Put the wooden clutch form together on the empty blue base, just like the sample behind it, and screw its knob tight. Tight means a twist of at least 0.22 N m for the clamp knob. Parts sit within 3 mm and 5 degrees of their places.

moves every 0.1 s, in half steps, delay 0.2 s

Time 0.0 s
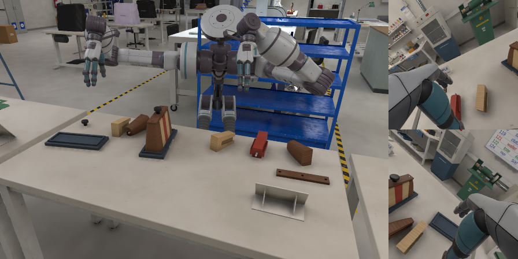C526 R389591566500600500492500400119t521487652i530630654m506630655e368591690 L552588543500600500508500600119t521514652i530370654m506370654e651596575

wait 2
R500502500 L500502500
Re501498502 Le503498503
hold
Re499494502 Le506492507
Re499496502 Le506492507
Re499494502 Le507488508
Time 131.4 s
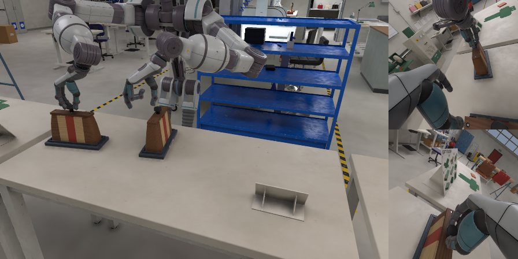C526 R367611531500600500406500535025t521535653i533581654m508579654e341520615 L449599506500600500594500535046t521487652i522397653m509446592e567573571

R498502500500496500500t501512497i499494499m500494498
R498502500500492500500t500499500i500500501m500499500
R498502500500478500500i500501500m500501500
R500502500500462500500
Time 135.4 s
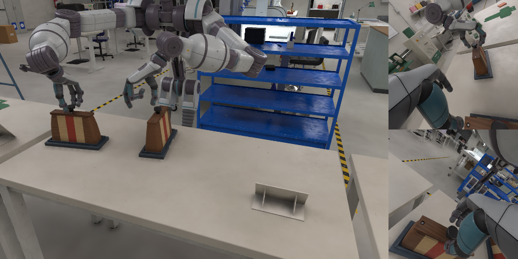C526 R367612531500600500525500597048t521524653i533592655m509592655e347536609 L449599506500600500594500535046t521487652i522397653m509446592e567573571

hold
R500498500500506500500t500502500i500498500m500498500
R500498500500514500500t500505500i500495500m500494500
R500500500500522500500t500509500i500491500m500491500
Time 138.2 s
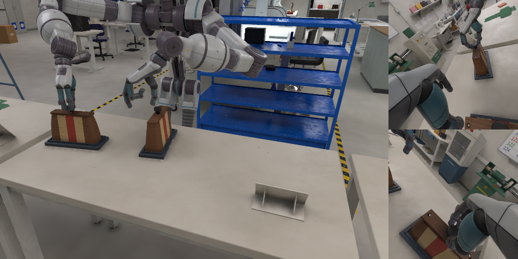C526 R367611531501600500497501400025t520535653i534580654m509580654e313513649 L449599506500600500594500535046t521487652i522397653m509446592e567573571

R502502500500590502500e533502445
R502502500500600502500e548500429
R502500500500606502500e560500419
R502500498502608504500e570506410
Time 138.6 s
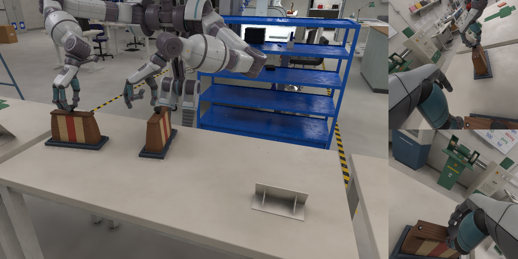C526 R367611531502600500441501419025t522535653i534581654m509580654e318514640 L449599506500600500594500535046t521487652i522397653m509446592e567573571

R502502500504610504500t503526492i498485496e574514410
R500500498504610504500e574520416
R500502498502608504500e572528424
R502502500502592502500e559530441
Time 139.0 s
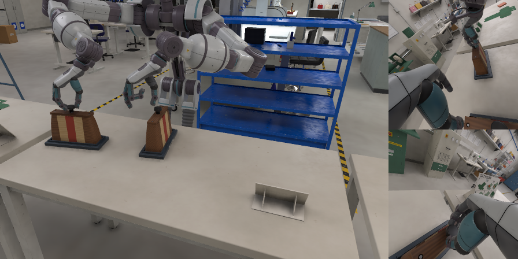C526 R367611531501600499401501483025t522535653i534580655m509579654e331517624 L449599506500600500594500535046t521487652i522397653m509446592e567573571

R502500500504570502500
R500500500504542502500
hold
hold
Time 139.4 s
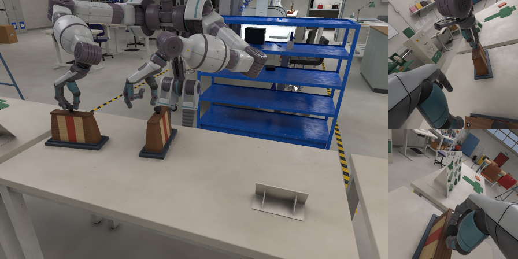C526 R367611531501600500406501534025t521535653i534580655m509579654e340522615 L449599506500600500594500535046t521487652i522397653m509446592e567573571

hold
R500502500500494500500t503524492i498487496m500489495
R500502500500486500500t501511497i499494498m500495498
R498502502500472500500t500499500i500501500m499500500
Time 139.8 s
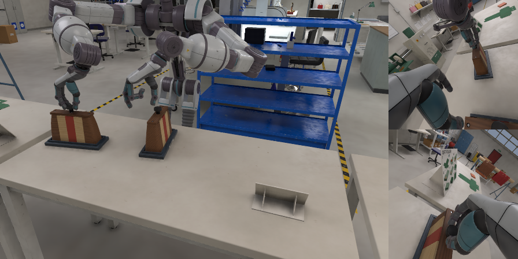C526 R367611531500600500406500534025t521535653i534580655m509579654e340522615 L449599506500600500594500535046t521487652i522397653m509446592e567573571

R498502500500456500500m500501500e477482523
R500502500500428500500i500501500m500501500e461472539
R500502500500402500500t499500500i500501500m500502500e443468559
R498502502500388500500t500499500i500502500m500502500e430474576
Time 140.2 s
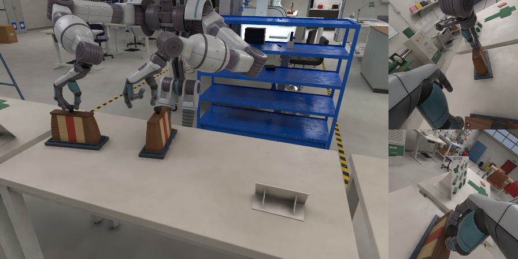C526 R367611530500600500400500503029t522532653i534582655m509581654e335519619 L449599506500600500594500535046t521487652i522397653m509446592e567573571

R498498500498386498500t500495500i500505500m500507500e426480586
R498500502498386498500t500491500i500508500m501511500e426490590
R500498500498388496500i499508500e430496592
R500500502498394496500e442502583
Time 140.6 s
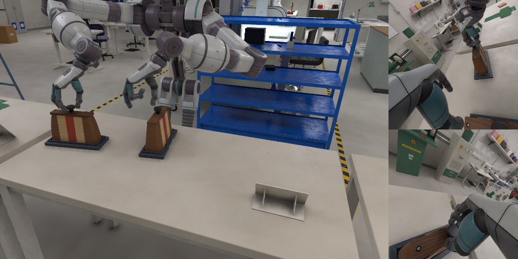C526 R367612530499600501428500431039t522528653i534587655m509587654e322514635 L449599506500600500594500535046t521487652i522397653m509446592e567573571

R500496500498400496500t500499500m500501500e458494569
R498498500498414496500e475482547
R498502500498432496500e487486526
R500500498500444496500
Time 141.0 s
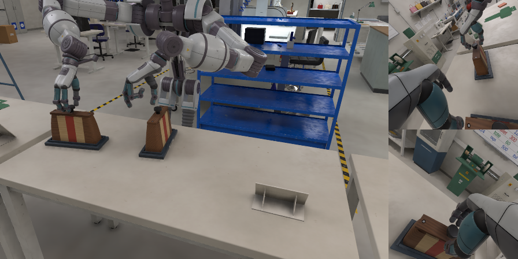C526 R367612531498600501489501401049t522523653i533592655m509593655e314512647 L449599506500600500594500535046t521487652i522397653m509446592e567572571

R500496496500450496500
R498498498500450498500e496504506
R498500500500452498500e494514502
R498498498500452498500e490534504
